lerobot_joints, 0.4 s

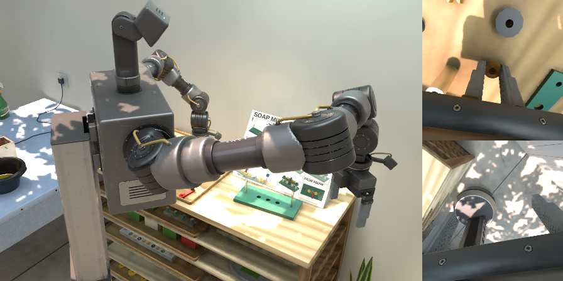R joints 121 42 -115 97 -84 22 141, 532 -353 373, 0 0 -100, 0 -100 0, 110. L joints 78 66 -122 90 -47 -5 74, 402 535 25, 0 0 -100, -64 -77 0, 22. Torso joints 898. Base. Camera -66 -1075 1029, 27 84 -47, 95 -30 2
{"right_j1.pos": 120.6, "right_j2.pos": 41.7, "right_j3.pos": -115.1, "right_j4.pos": 96.7, "right_j5.pos": -83.7, "right_j6.pos": 21.8, "right_j7.pos": 141.2, "right_grip.pos": 100, "left_j1.pos": 78.3, "left_j2.pos": 65.8, "left_j3.pos": -122.3, "left_j4.pos": 90.1, "left_j5.pos": -46.9, "left_j6.pos": -4.7, "left_j7.pos": 73.9, "left_grip.pos": 20, "t1.pos": 898.2, "forward.pos": 0.0, "left.pos": 0.0, "turn_left.pos": 0.0}

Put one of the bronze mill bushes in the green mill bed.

{"right_j1.pos": 120.6, "right_j2.pos": 41.7, "right_j3.pos": -115.2, "right_j4.pos": 96.5, "right_j5.pos": -83.7, "right_j6.pos": 21.8, "right_j7.pos": 141.0, "right_grip.pos": 100, "left_j1.pos": 82.7, "left_j2.pos": 66.0, "left_j3.pos": -120.3, "left_j4.pos": 94.6, "left_j5.pos": -53.2, "left_j6.pos": -5.6, "left_j7.pos": 77.0, "left_grip.pos": 12, "t1.pos": 898.2, "forward.pos": 0.3, "left.pos": 0.0, "turn_left.pos": 0.0}
